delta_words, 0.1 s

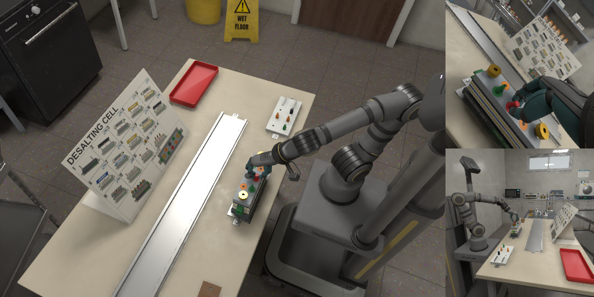R 104 917 575, -7 100 -2, -97 -6 24, 10, tips 13 27 104, 20 51 106, 6 50 105. Base. Camera 1033, 0 80 60, 100 0 0

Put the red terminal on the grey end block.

R up 2 tipaway 1 tipright 2 open 6t500497500i500504500m500504500 B500500500
